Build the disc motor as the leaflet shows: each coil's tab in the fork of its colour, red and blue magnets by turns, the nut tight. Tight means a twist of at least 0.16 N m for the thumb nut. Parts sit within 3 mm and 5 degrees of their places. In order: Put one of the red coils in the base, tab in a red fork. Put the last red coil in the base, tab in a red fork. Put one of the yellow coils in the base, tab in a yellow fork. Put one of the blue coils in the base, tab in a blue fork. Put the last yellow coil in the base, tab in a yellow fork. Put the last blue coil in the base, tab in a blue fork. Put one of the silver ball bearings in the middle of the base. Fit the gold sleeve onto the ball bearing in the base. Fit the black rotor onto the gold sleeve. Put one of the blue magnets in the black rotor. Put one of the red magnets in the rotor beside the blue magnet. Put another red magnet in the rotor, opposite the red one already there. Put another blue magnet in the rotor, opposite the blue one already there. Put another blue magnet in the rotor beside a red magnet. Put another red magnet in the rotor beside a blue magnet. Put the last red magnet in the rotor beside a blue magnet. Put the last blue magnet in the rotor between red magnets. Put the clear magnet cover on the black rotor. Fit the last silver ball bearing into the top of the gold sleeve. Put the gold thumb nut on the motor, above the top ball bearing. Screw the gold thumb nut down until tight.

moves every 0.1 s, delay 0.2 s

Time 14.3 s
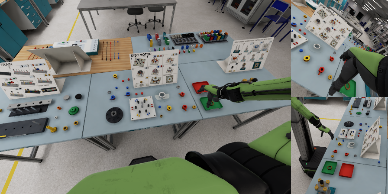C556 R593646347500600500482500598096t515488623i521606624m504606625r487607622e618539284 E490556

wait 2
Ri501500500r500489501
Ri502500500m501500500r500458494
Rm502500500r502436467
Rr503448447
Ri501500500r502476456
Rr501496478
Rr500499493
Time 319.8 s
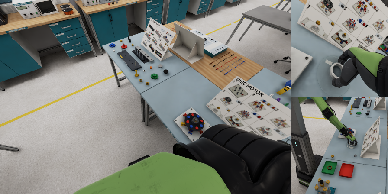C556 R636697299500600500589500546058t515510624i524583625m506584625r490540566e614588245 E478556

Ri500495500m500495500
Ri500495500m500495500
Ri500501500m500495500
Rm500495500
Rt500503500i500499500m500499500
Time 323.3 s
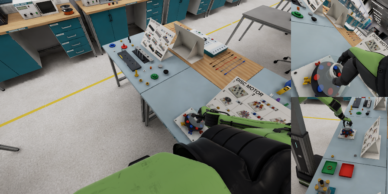C556 R590672326501600500547499588048t515512624i524575625m506575625r490543555e618578260 E478556

R498508500
R499505500500500500500
R500503500
R499502500
R499501500
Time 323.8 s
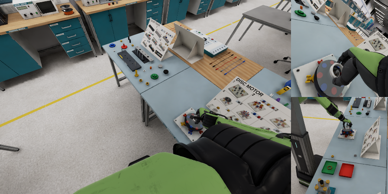C556 R589676326500600500546500589048t515512624i524575625m506575625r490543555e616584256 E478556

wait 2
R500500500
hold
R500501499500501500500
R500502499500502500500
R500502500500502500500
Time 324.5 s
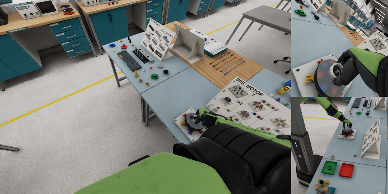C556 R589677326500600500546500589048t515512624i524575625m506575625r490543555e615585255 E478556

R500502500500502500500
hold
R500501500
hold
hold
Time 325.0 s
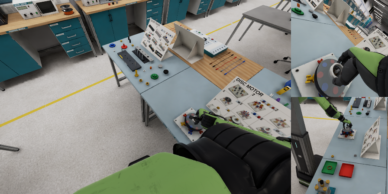C556 R589678326500600500549500587048t515512624i524575625m506575625r490543555e614587254 E478556

R500500500
R500500500500501500500
hold
hold
R500500500t503519498
R501500499
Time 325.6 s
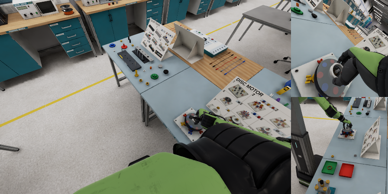C556 R589678326500600500549500587048t515512624i524575625m506575625r490543555e614588254 E478556

hold
hold
hold
Rt500519497
R500500499
hold
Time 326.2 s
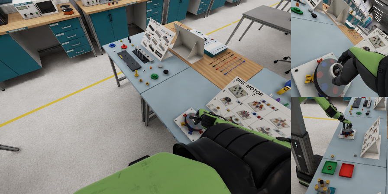C556 R590678326500600500549500587048t516512625i524575625m506575625r490543555e614587254 E478556

hold
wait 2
R499503500e500503500
R499505500e500506500
hold
hold
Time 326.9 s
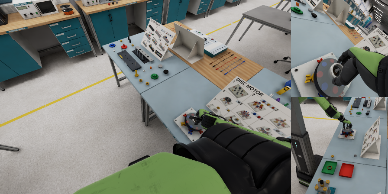C556 R590678326500600500549500587048t515512624i524575625m506575625r490543555e614588254 E478556

hold
R500500499
hold
hold
R500504500e500504500
